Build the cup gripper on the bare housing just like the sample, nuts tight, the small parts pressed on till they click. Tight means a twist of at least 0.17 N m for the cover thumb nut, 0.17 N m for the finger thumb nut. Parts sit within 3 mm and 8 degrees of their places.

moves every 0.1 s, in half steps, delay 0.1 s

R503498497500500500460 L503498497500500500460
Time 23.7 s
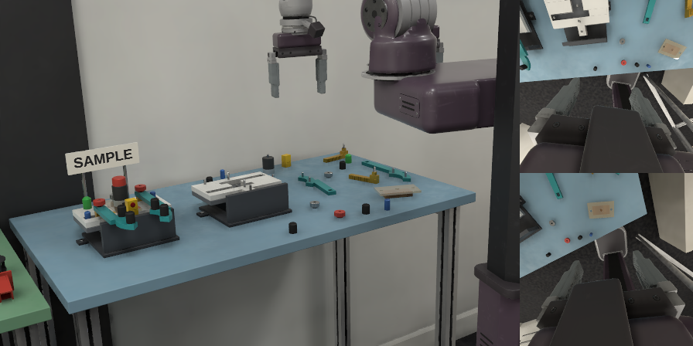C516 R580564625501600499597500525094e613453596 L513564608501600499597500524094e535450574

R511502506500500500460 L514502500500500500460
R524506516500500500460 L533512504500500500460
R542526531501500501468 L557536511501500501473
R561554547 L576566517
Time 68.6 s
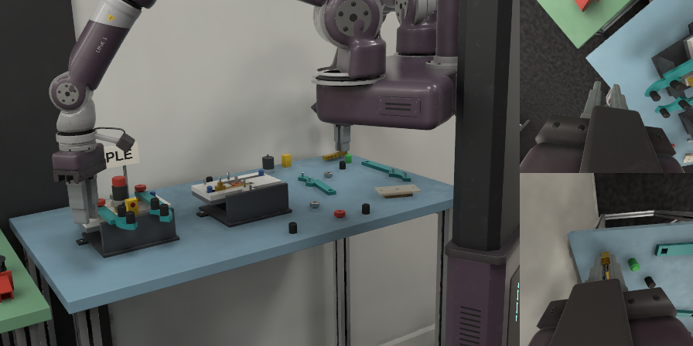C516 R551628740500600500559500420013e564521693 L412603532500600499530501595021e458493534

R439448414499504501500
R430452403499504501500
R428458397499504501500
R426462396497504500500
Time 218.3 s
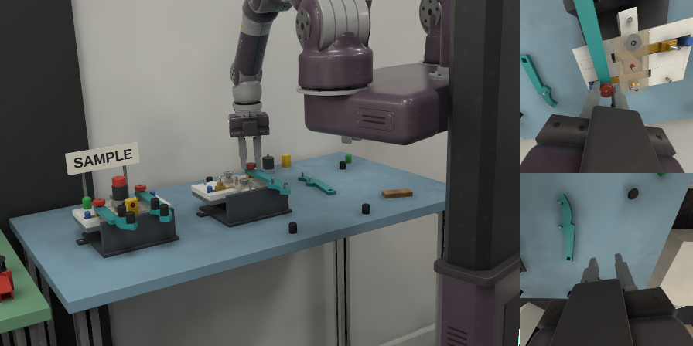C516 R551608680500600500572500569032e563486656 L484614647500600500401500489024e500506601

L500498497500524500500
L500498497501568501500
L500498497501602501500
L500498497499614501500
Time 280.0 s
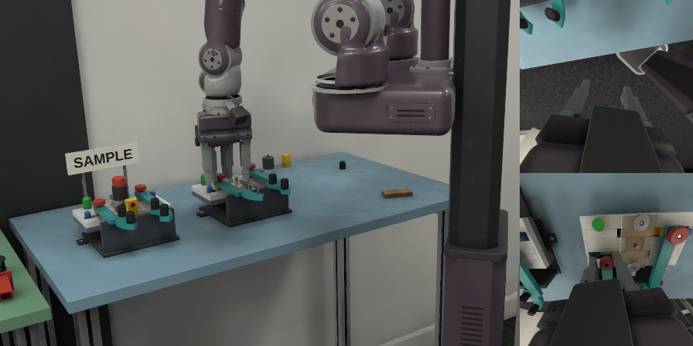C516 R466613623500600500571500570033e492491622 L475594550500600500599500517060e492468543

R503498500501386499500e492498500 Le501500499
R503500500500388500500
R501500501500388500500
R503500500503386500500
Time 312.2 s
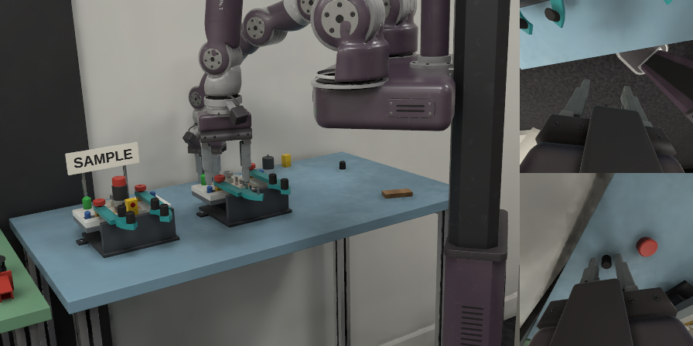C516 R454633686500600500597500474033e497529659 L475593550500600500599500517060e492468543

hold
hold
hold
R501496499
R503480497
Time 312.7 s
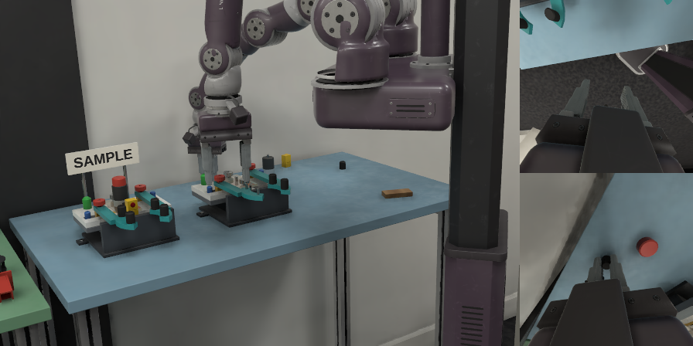C516 R454633686500600500597500474017e497529659 L475593550500600500599500517060e492469543

R504460490
R510438470500498500500
R518426445501494499500
R528426418500492497500
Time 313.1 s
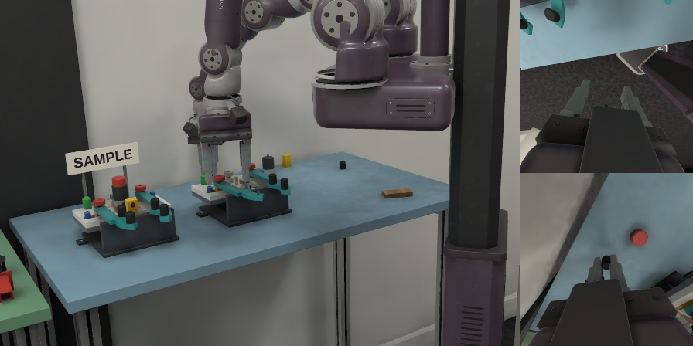C516 R455622680499600501597501476017e496513656 L475594550500600500599500517060e492469543

R535434400499492499500
R539446390499490499500
R542456384499488499500
R542464381497488497500
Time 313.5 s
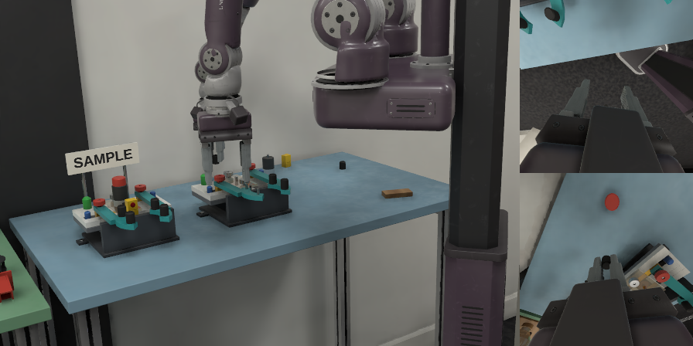C516 R463610658499600501599501483017e497493644 L475594550500600500599500517060e492469543

R542468381497490497500
R544474380497490497500
R544480377497488500500
R544486377497488500500
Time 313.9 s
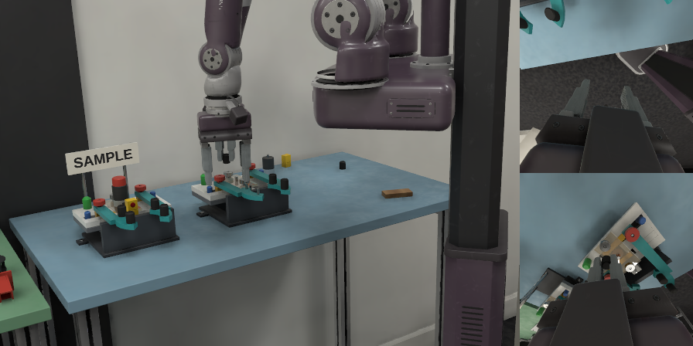C516 R471605637500600501599500490017e499485633 L475594550500600500599500517060e492469543

R544492380499490499500
R541500388499490499500
R535508402497490500500
R525516432
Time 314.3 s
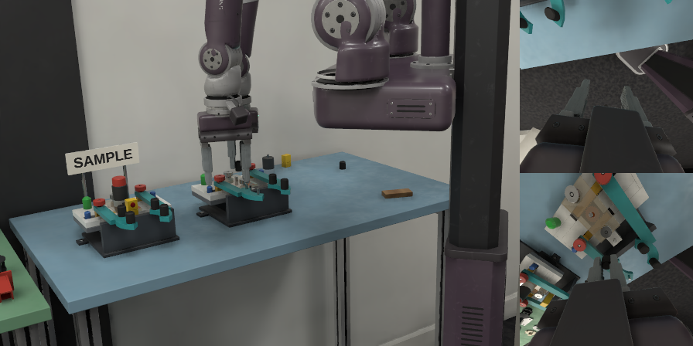C516 R480605611500600501600500498017e501481612 L475594550500600500599500517060e492469543

R515520459497496500500
R507514482
hold
hold
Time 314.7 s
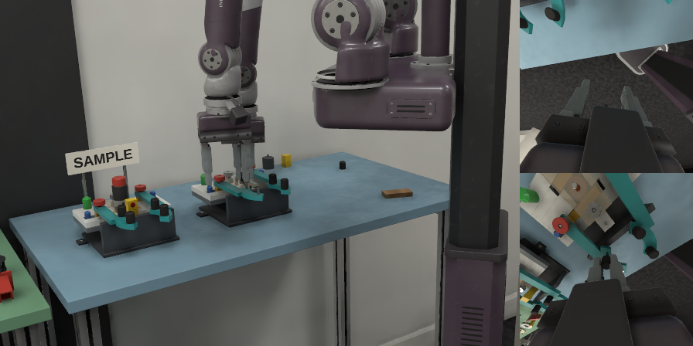C516 R482608606500600500600500500017e500483608 L475594550500600500599500517060e492469543

R503498500500500500500
R503498500
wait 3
R501500501
R503500503
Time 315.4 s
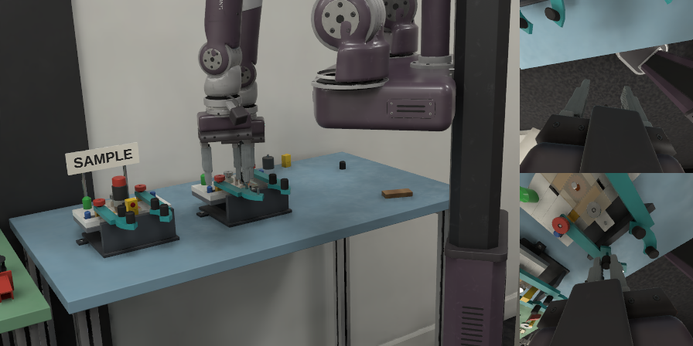C516 R482608606500600500600500500017e500483608 L475594550500600500599500517060e492469543

hold
hold
hold
R503500500
R504502501
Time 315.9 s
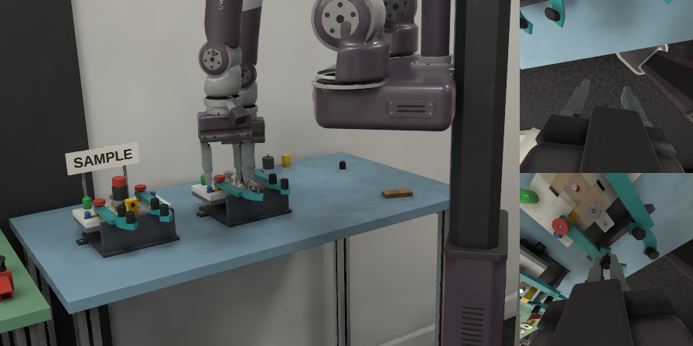C516 R482608606500600500600500500017e500483609 L475594550500600500599500517060e492469543

R506506503
R504508501
R503508500
R503508500
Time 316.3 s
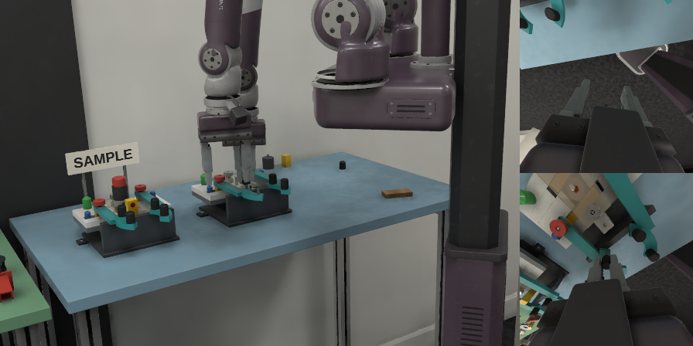C516 R482610606500600500600500500017e500485609 L475594550500600500599500517060e492469543

R503510500
R503514500
R501510501
R503508500
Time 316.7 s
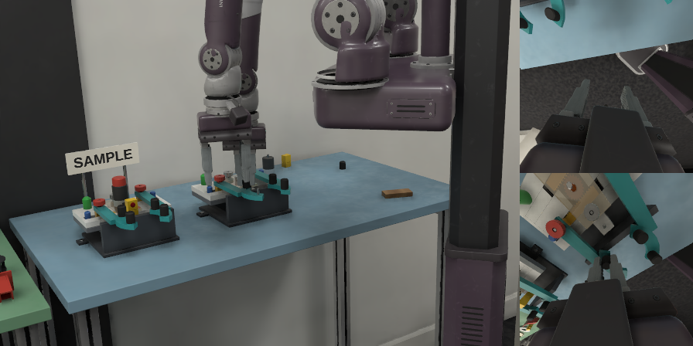C516 R482612606500600500600500500017e499487609 L475594550500600500599500517060e492469543

R503508500
R503510500
R503512500
R501498501
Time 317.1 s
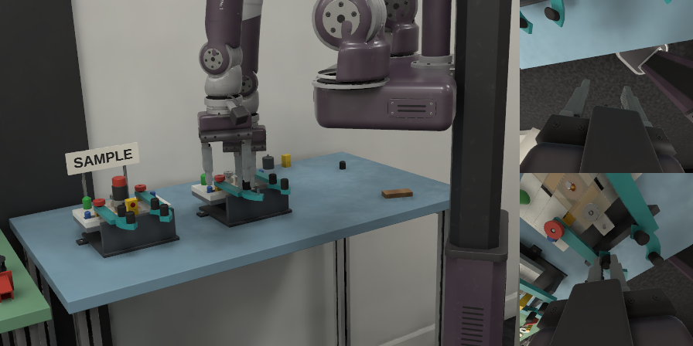C516 R483613606500600500600500500017e498488609 L476593550500600500599500517060e492469543

hold
R500500500
hold
hold
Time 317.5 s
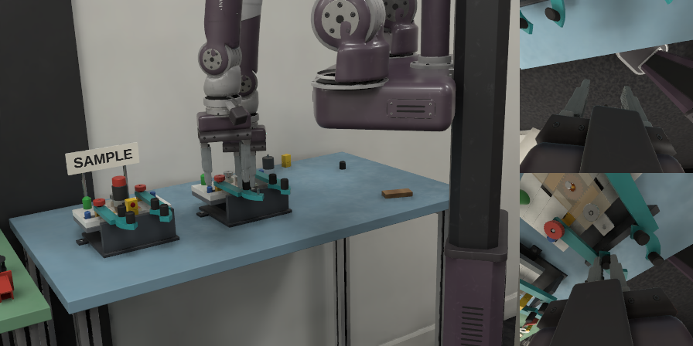C516 R483613606500600500600500500017e498487609 L475594550500600500599500517060e492469543

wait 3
R500500500
hold
R499500499
R499500499500500500515
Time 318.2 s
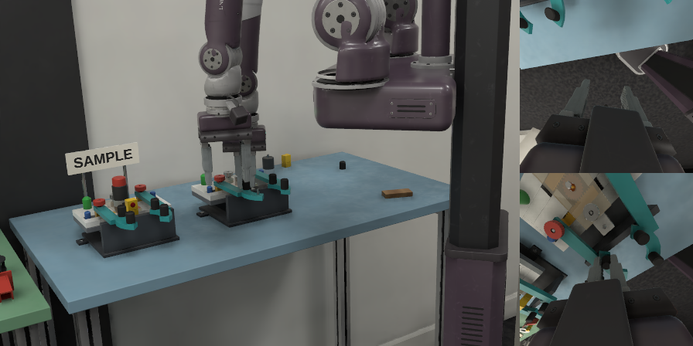C516 R482613606500600500600500500017e498488609 L475593550500600500599500517060e492469543

R499500499500500500509
hold
R503498500
R504494501
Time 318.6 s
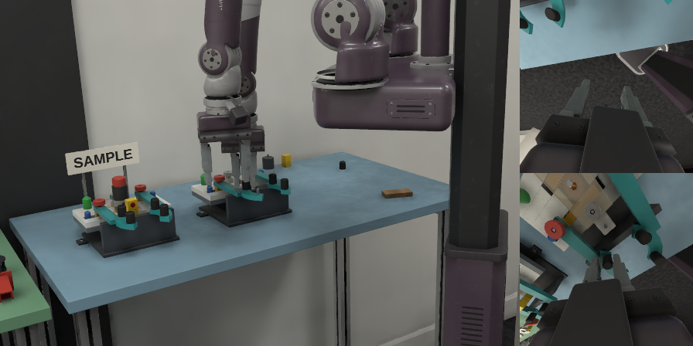C516 R482613606501600500600499500026e498488608 L475594550500600500599500517060e492469543

R504476501
R506460503
R503468503
R501486501
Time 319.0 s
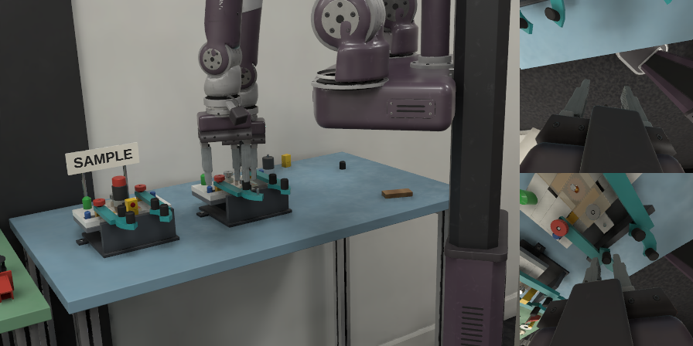C516 R482607606500600500600500500026e501483609 L475593550500600500599500517060e492469543

hold
hold
hold
R504498501500500500506
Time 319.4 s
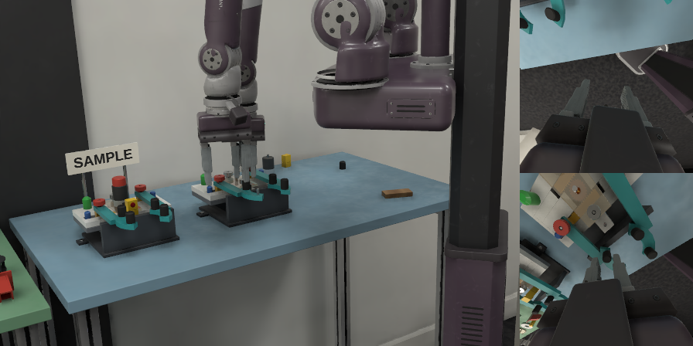C516 R482607606500600500600500500026e501483609 L475594550500600500599500517060e492469543

R523492528501498501500
R547486569501494501500
R564488600500492500500
R571498613500492500500
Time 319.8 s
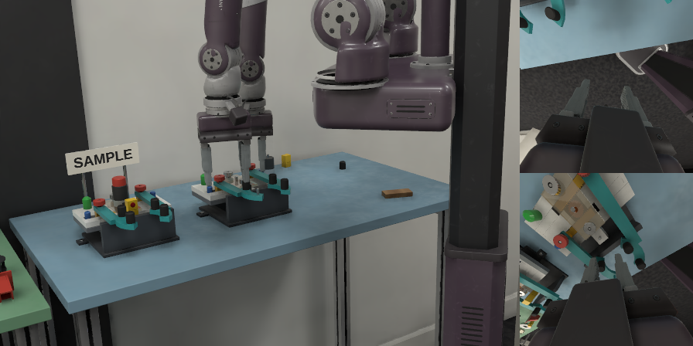C516 R490605618500600500600500504032e503479618 L475594549500600500599500517060e492469543

R574506616500494500500
R574510616501492499500
R572510614501492499500
R574510616501492499500
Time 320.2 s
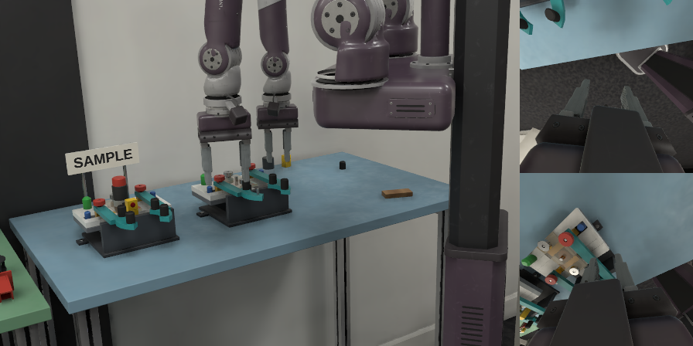C516 R503607639500600499600500509032e509480634 L475594550500600500599500517060e492469543

R572512614503492497500
R572516617504492499500
R572516614504494499500
R574518616504494499500e572524575
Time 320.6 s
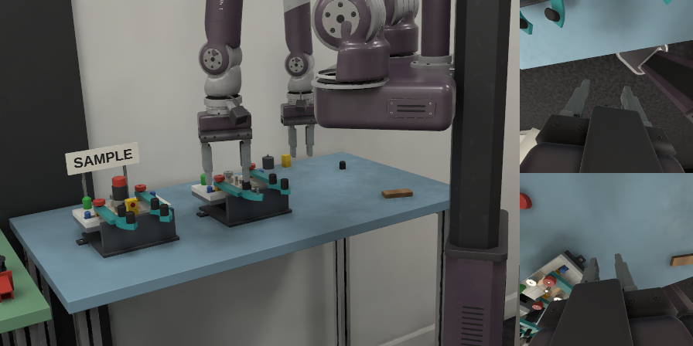C516 R518611662499600499599501514032e522484656 L475594550500600500599500517060e492469543

R574520616503492497500
R574522616503492497500
R571524616503492497500
R571526616503492497500
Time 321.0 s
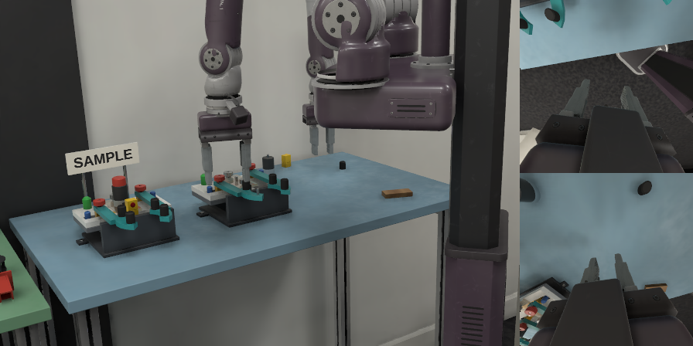C516 R535617688500600499598501521032e538490682 L475593550500600500599500517060e492469543

R570530609503492497500
R564534603503494500500e564546538
R548530585501496501500
R530526558500496503500
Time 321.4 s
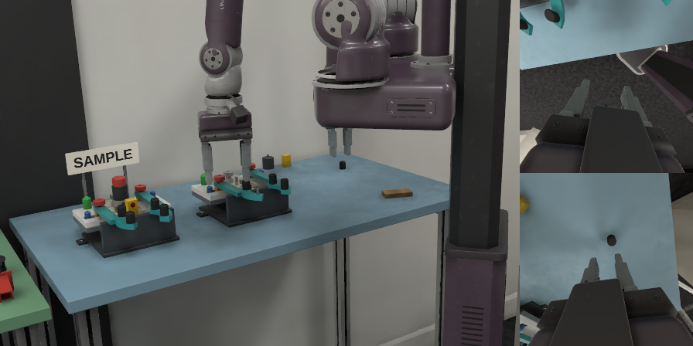C516 R546624706501600500597499525032e548497692 L475593550500600500599500517060e492469543

R518520527
hold
hold
hold
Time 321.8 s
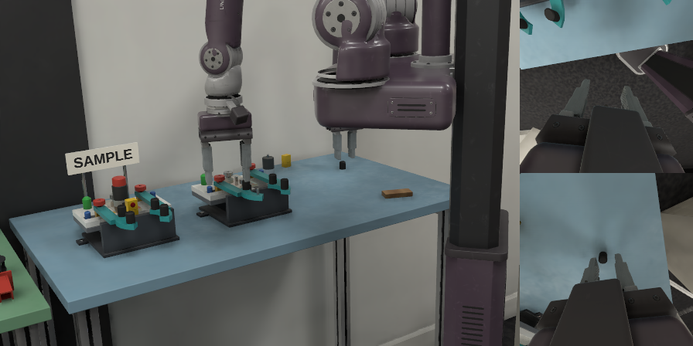C516 R549627712500600499597500526032e552502694 L475593550500600500599500517060e492469543

R501498499
hold
hold
hold
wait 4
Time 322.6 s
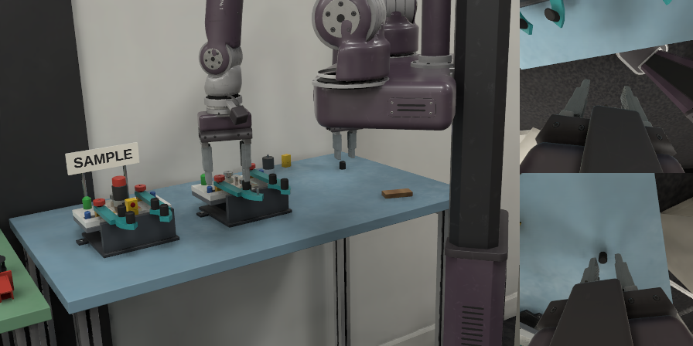C516 R549627712500600500597500526032e552502694 L475593550500600500599500517060e492469543

R500498497
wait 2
R493502493
R489508489
R491516492
R497520497
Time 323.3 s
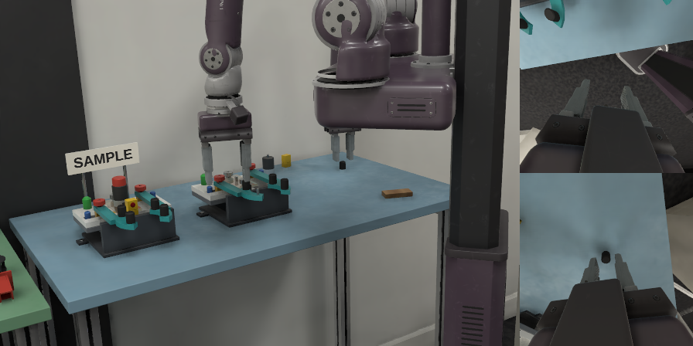C516 R548629710500600500597500526032e551503694 L475593550500600500599500517060e492469543

R500520497
R501516499
hold
R501500499501500499468
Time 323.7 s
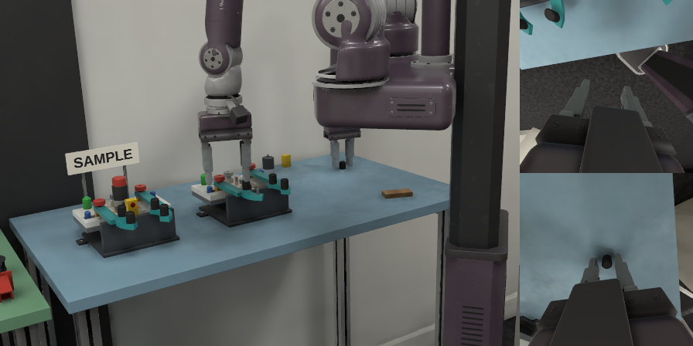C516 R548633710500600499597500526032e551508695 L475593550500600500599500517060e492469543

hold
hold
hold
R500494497
R497482492
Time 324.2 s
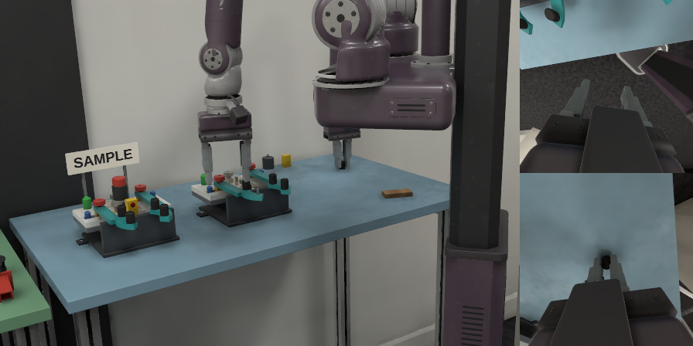C516 R548633710501600500597499526017e550508695 L475593550500600500599500517060e492469543

R491468480
R477458452500498500500
R464456431500496500500
R464464431499496501500
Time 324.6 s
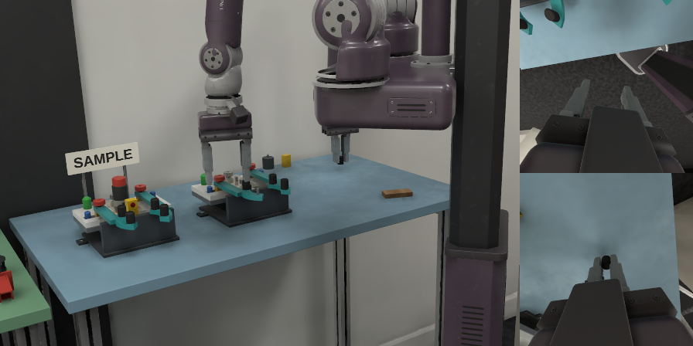C516 R544626704500600501596500527017e546499692 L475593550500600500599500517060e492469543

R473476439500496500500
R477482446499496499500
R477482449
R470478439499496501500
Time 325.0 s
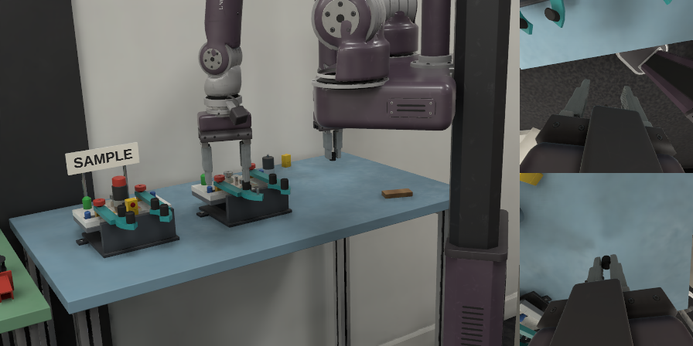C516 R539622694500600501596500529017e541495689 L475594550500600500599500517060e492469543

R457470415499494501500
R446466395500492500500
R443466387500492500500
R443468384499494501500
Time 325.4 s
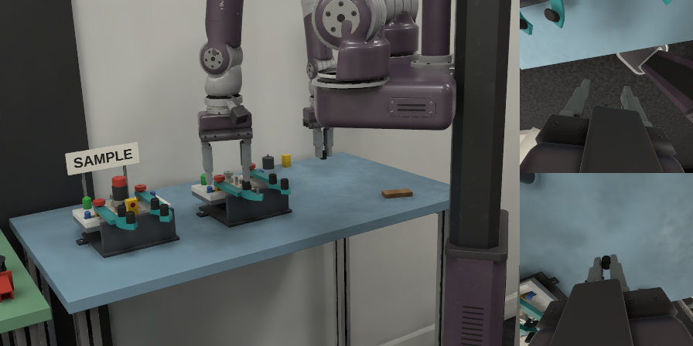C516 R529615675501600501594499534017e523488677 L475593550500600500599500517060e492469543

R442470386497494503500
R442472386497492503500
R443472384497492503500
R443474384497492503500
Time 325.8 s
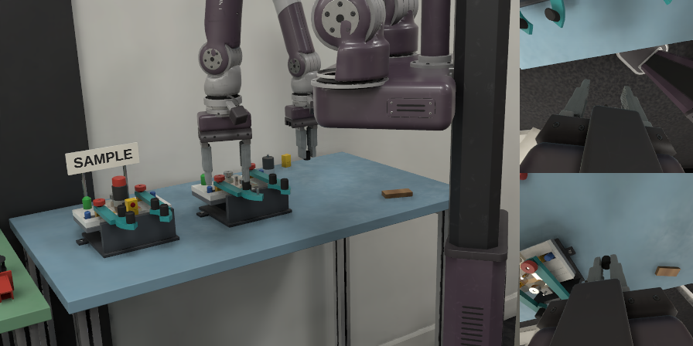C516 R517609651501600502592498539017e504483655 L475593550500600500599500517060e492469543

R442476383496492501500
R440480381496492501500
R442482383496492501500
R440486384496492501500
